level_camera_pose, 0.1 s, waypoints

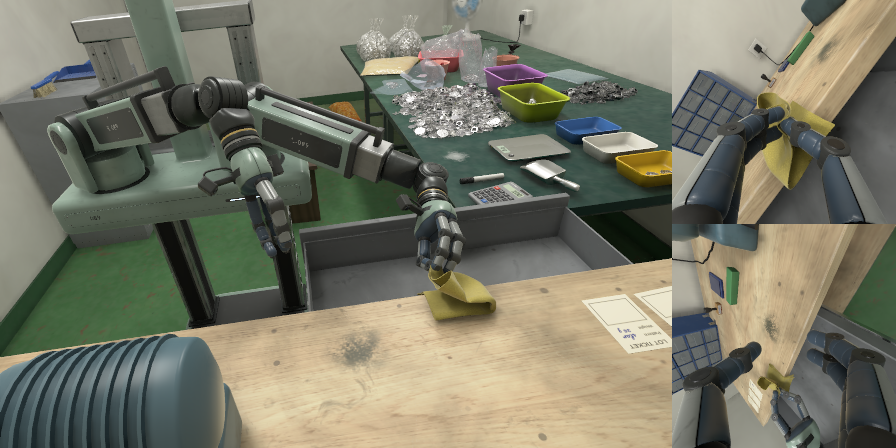R -116 353 495, 32 74 -59, -36 67 65, 50, tips 0 -34 146, 12 33 147, -12 33 147. L 131 436 509, -13 13 -98, -56 81 18, 0, tips 0 5 146, 12 -7 148, -12 -8 146. Camera 1369, -5 55 83, 100 9 0
R471588374532574441464567565050t500500500i500500500m500500500 L533609377487513402444581518000t500500500i500500500m500500500

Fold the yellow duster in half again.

R471588374532574441465567565050 L530612378486517402493598518000t500492496i500509496m500504498
